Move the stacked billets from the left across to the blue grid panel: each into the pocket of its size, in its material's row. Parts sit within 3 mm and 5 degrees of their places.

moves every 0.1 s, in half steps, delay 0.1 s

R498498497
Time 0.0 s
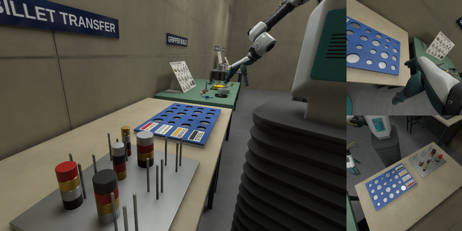C520 R587536485500600500428500569096t515488623i521606624m504606625r487607622l472604602e653426463

R498492497e505500503
R498480497e501484502
R498462497e499464498
R498446497e511458501
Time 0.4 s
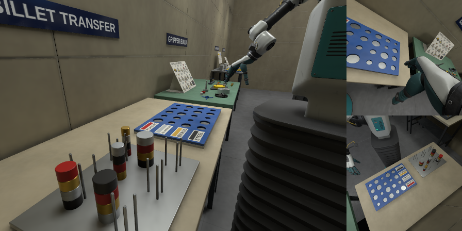C520 R587533485500600500428500569096t515488623i521606624m504606625r487607622l472604602e653423462

R498438497e524460504
R499442496e522462505
R500450497e511460504
R499454498e500456503
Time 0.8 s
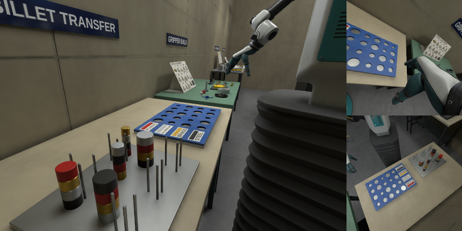C520 R587522485500600500428500569096t515488623i521606624m504606625r487607622l472604602e656413462

R496462498e480450501
R496476498e472458500
Re484480502
hold
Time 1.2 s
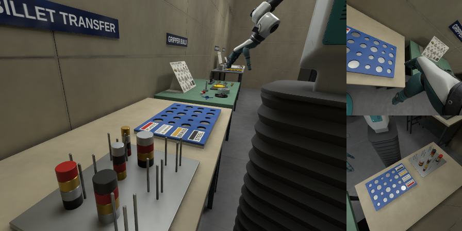C520 R587516485500600500428500569096t515488623i521606624m504606625r487607622l472604602e651404462

hold
hold
R496496495
hold
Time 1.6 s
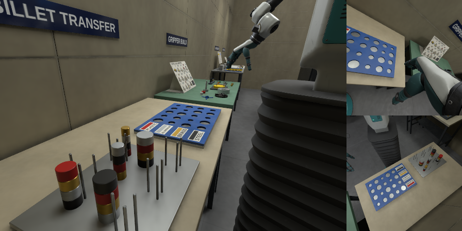C520 R587517486500600500428500569096t515488623i521606624m504606625r487607622l472604602e651405462

B500503506
R496498495 B499509517
B498515529
B498521540
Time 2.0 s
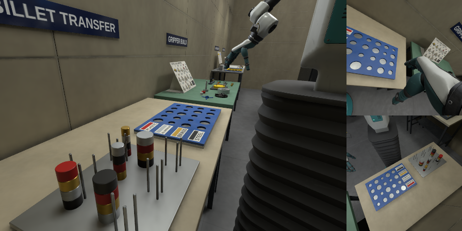C520 R583517483500600499426500567096t515488623i521606624m504606625r487607622l472604602e648404461

B497527551
B496532560
B496535568
B495538574
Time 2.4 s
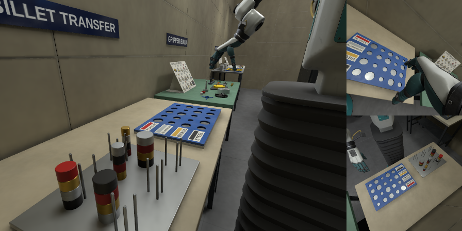C520 R555516465500600500415500552096t515488623i521606624m504606625r487607622l472604602e622404454

B494541579
B494542580
B494542581
B494540579
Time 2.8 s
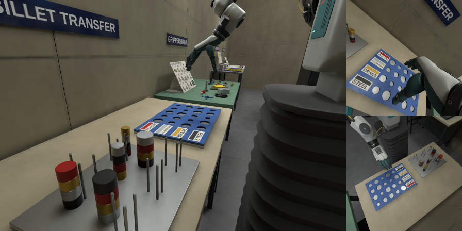C520 R525516435500600500405500531096t515488623i521606624m504606625r487607622l472604602e593404441

B495539576
B495536570
B496532561
B497527553
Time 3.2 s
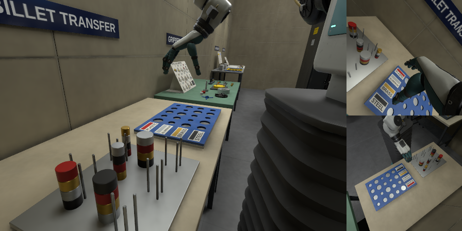C520 R506517403500600500401500511096t515488623i521606624m504606625r487607622l472604602e571405424

B498522543
B498517532
B499510520
hold
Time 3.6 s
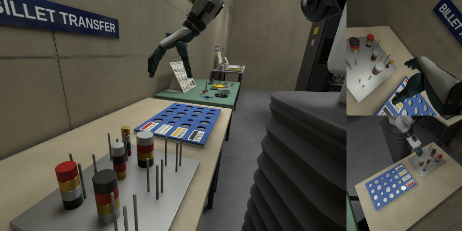C520 R499517386500600500400500501096t515488623i521606624m504606625r487607622l472604602e562405414

hold
hold
hold
hold
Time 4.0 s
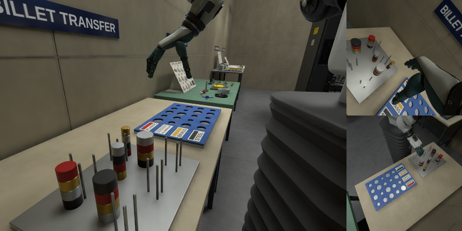C520 R499517387500600499400500501096t515488623i521606624m504606625r487607622l472604602e562405414

hold
hold
hold
hold
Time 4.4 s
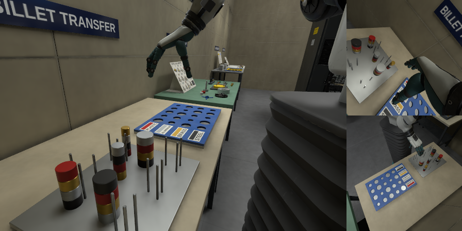C520 R499516387500600500400500501096t515488623i521606624m504606625r487607622l472604602e562405413

hold
hold
hold
R501500492497502500500
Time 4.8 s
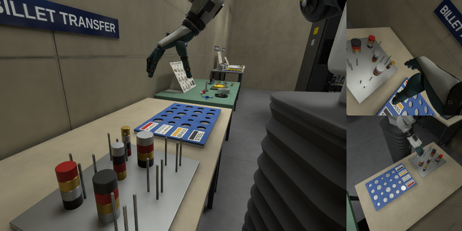C520 R499516387500600500400500501096t515488623i521606624m504606625r487607622l472604602e562405413

R503500490
R504502489494502499500
R504502489492504499500
R504504486489506499500
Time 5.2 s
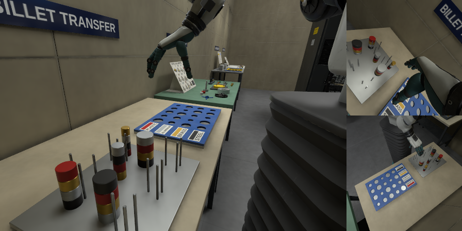C520 R499517386501600496400501503096t515488623i521606624m504606625r487607622l472604602e562406415

R504504486488506497500
R506504482488506497500
R505502481485506497500
R505504478482506497500
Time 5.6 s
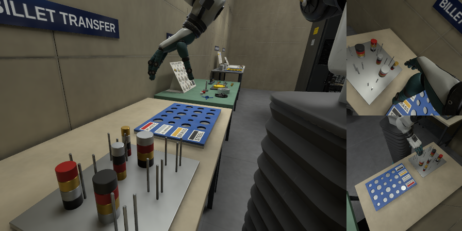C520 R500518383502599487400503507096t515488623i521606624m504606625r487607622l472604602e563409419

R505504478480508498500
R507504477479510496500
R506502472476510496500
R505502471473512496500
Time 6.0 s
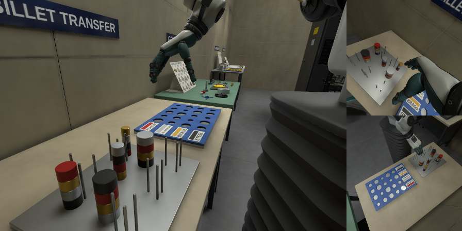C520 R501519379503596472401507512096t515488623i521606624m504606625r487607622l472604602e566415426

R505500471473512496500
R505500468472512497500
R504496466471512495500
R503494465468512495500
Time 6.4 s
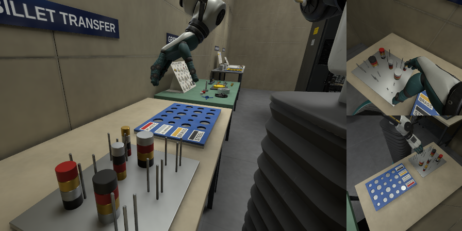C520 R502519374502590456402511518096t515488623i521606624m504606625r487607622l472604602e567421431

R499492467465514495500
R499490467463514496500
R498488466462514494500
R497484467462514494500
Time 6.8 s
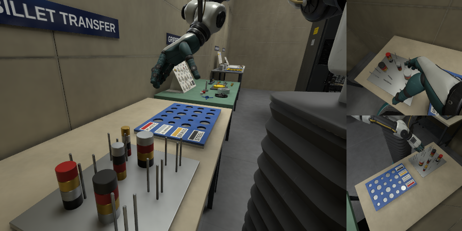C520 R502516366500575434405521523096t515488623i521606624m504606625r487607622l472604602e573435441

R495482468459516494500
R494478469458516495500
R490474472457516494500
R489472476455518495500
